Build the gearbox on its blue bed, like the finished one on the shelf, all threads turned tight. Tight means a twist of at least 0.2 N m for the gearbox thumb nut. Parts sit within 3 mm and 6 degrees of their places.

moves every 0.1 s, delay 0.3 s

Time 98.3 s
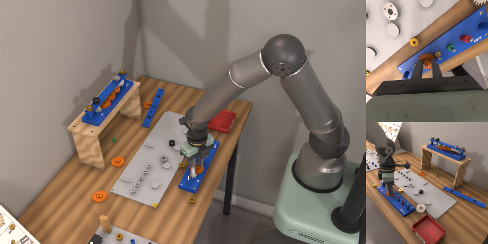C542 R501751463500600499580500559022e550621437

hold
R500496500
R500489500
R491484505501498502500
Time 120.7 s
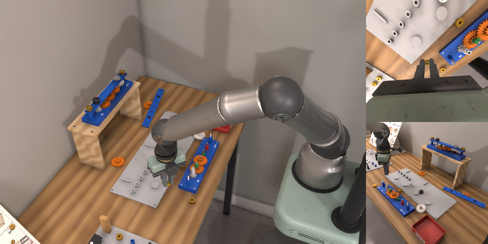C542 R480742444500600499589500545012e547629415

R535497540500499499500e512487520
R529503532500498499500e506492517
R521508524e500497512
R510509512
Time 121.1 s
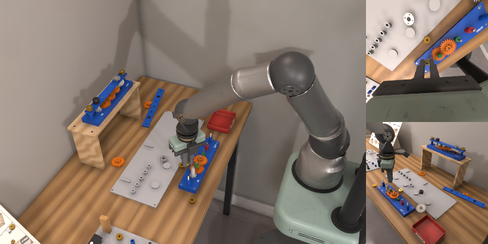C542 R494740460500600500588500547012e552622423

R503507504
R500504500
hold
hold
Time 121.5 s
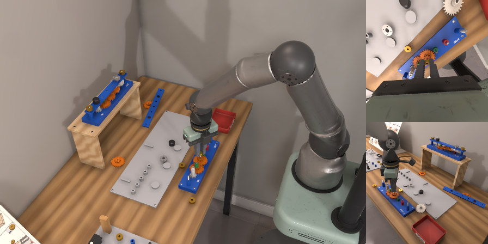C542 R504742471500600500587500549012e553621429

hold
R500500500
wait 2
R500500500500499500500
R500501500500498499500
R500502500500494498500
R500503500500489498500
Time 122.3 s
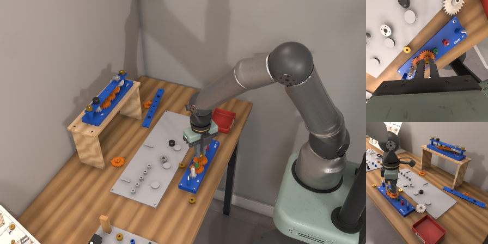C542 R504743471500600500587500549012e552621429

R500503500500486499500
R500503500500485500500
R500504500500488501500
R500505500500495502500
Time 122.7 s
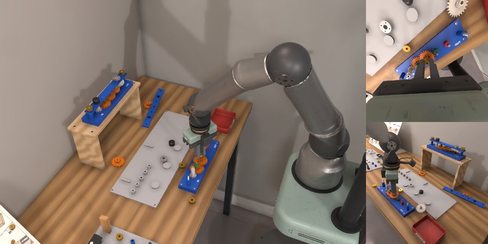C542 R504744471503600500582498557012e551622429

R500505500500499502500
R500505500
R500504500
hold
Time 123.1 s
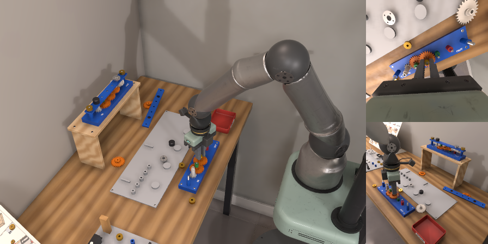C542 R504746471501600500572499570012e551621431

R500500500500500500510
hold
hold
hold
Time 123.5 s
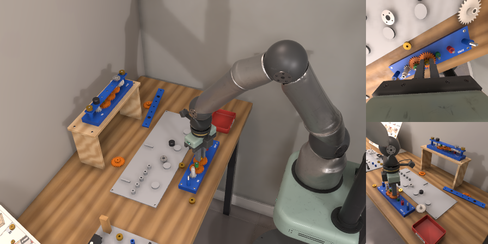C542 R504748471500600501572499570012e550622432

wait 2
R500493500
R498486500500499500500
R486485501500497502500
R470488502501494504512
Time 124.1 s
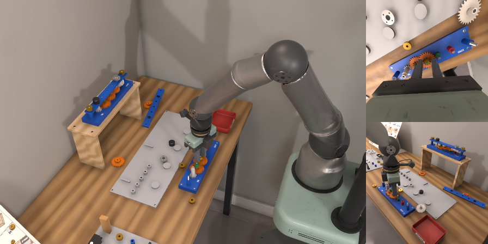C542 R504748471500600501572499570022e550622432

R454495503502491505500e482511498
R445501503502489506500e473518498
R441505504502488507500
R441505504503488507500
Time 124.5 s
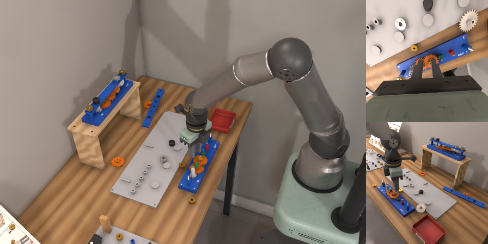C542 R497742471497600501568501573024e552621432

R440505504504488507500
R440506503504488507500
R440506504504488507500
R441506504504489507500
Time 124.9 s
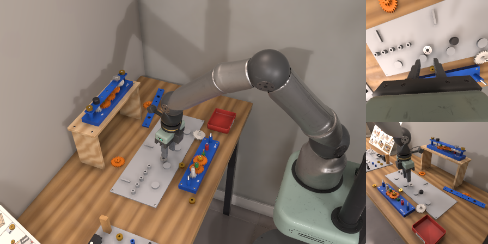C542 R472743473488599504554503584034e539629432

R444507504504489507500e475529505
R450508503504490507500
R463510502503493505500
R478511503502497503500
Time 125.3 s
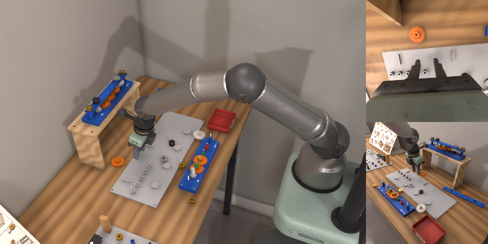C542 R446745475478597507538502593034e527641436

R490508501
hold
hold
hold
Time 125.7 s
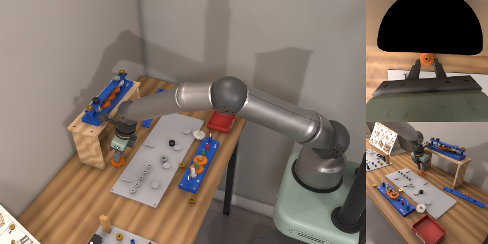C542 R429750476471595508528500596034e519652438

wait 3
R499504500
R498508500
R498511501
R498510501
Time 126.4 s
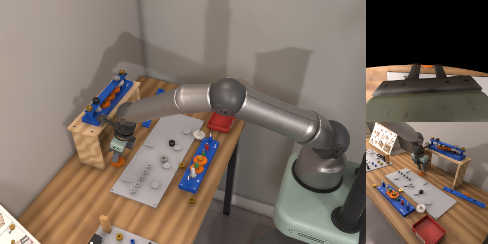C542 R429750476470595508528500596034e519652438

R499506500
hold
hold
R499500500500499500466
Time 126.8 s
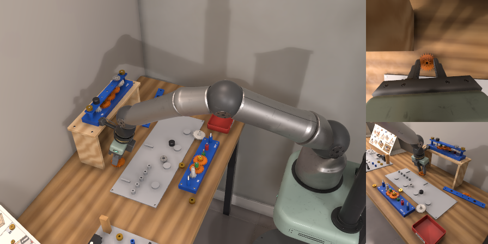C542 R428755476470595508528500596034e517655438

hold
hold
hold
hold
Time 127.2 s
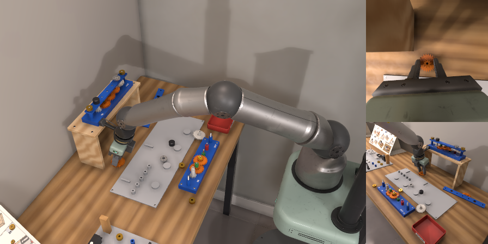C542 R428755476470595508527500596023e517655439

hold
R501496500
R503492500500501500500
R515486500500506499500
R529483501499511499500
R543482502499517498500
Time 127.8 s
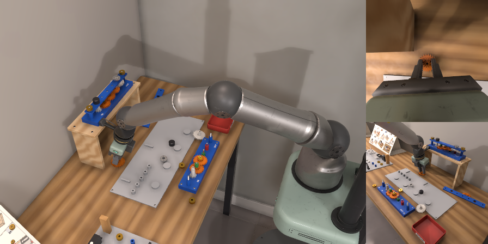C542 R428754476470595508527500596022e517655439

R554486503499521497500
R558488502499523497500e528473476
R559488504499524498500e528477475
R559489504500525498500
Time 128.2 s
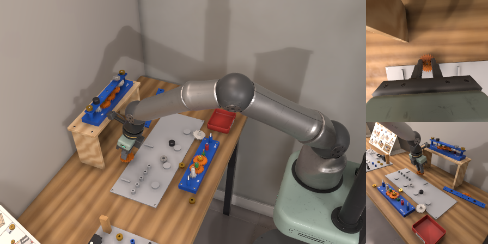C542 R443747477474596513546501589022e527641432

R559489503500525498500
R558488503501524499500
R559488504502524499500
R559489503502524500500
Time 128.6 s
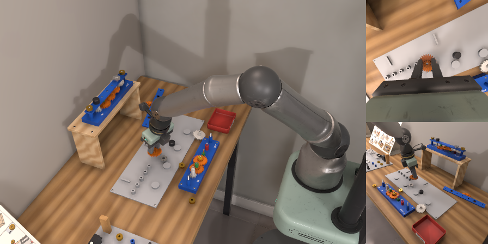C542 R466742478481596519572501570022e537634424

R556491503502523500500e528492476
R547498503502520500500
R534506502502515500500
R519512502502508500500
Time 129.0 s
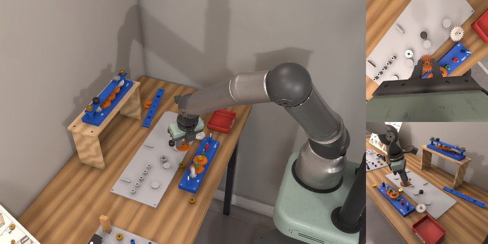C542 R495737479490596526593500535022e554625413

R506513501
R500509500
R500503500
hold
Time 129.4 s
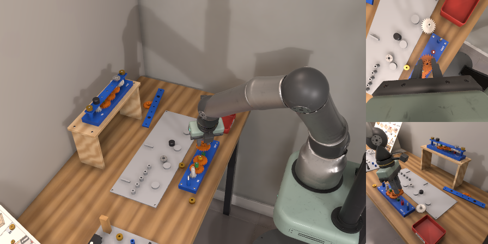C542 R507739479494595530598500518022e556626409

hold
hold
hold
hold
R500500500500499500500
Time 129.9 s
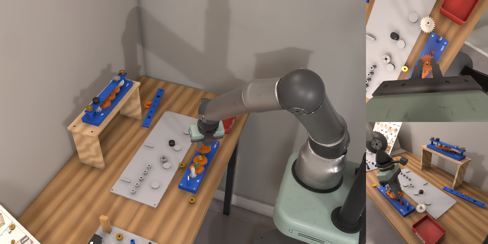C542 R507741480495595530598500518022e555626409

R500501500500498500500
R500502500500494500500
R499503500500489500500
R499503500500486500500
R500503500500485500500
R500504500500488500500
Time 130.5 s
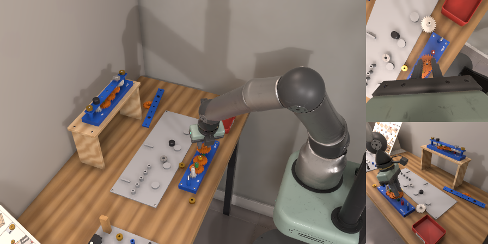C542 R507742480492595530597500525022e555624412

R500504500
R500504500
R500504500
R500505500
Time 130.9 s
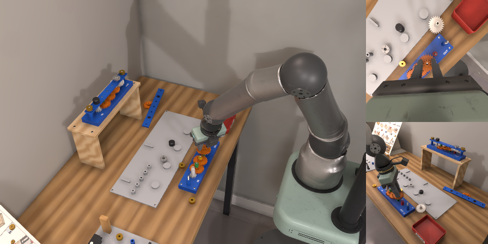C542 R507743480487595528591500542022e557621418

R500505500
R500504500
R500504500
R500503500
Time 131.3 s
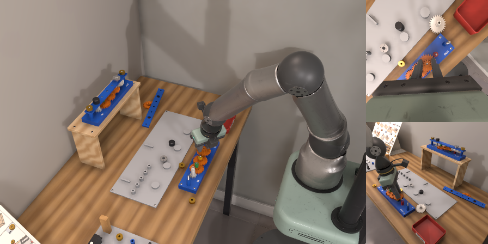C542 R507745480487595528590500543022e556622419

R500502500
hold
hold
R500500500500500500510
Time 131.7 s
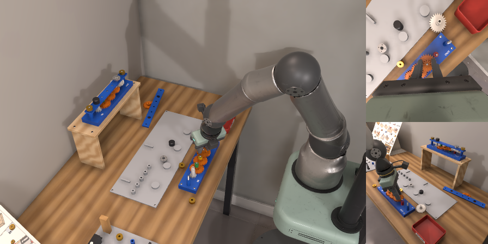C542 R507747480487595528590500543022e554622420

hold
hold
hold
R500499500
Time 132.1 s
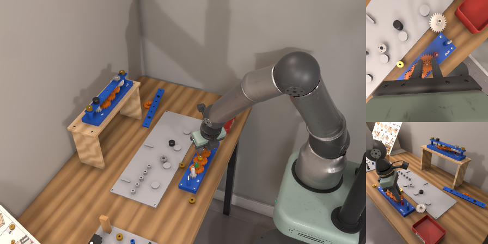C542 R507747480487595528590500543030e554622420

R500493500
R500486502
R499483512497499500500
R498483525494499500500e503491526
R498488539492499500500e494494536
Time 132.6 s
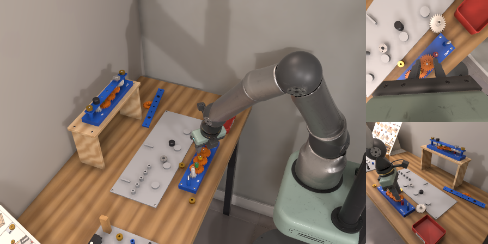C542 R507744480487595528590500543032e557621419

R497495546490499500492e486499545
R497505547490499500500e479505547
R498514541492499500500e475511542
R498519526495499500500e479512530
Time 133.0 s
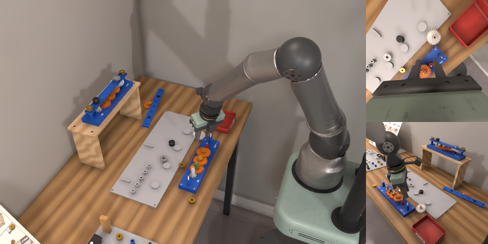C542 R506739493487597518590504544032e556618429

R499519511e485510518
R500511502499500501500e493505507
Re498502502
R501501500500500500500
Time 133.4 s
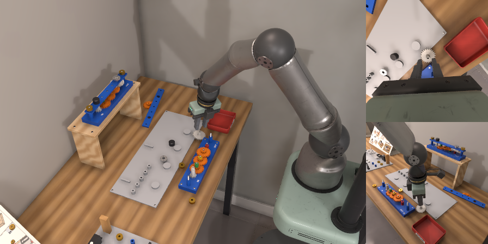C542 R505745508487599508589508545024e547622447

hold
R500500500
hold
hold
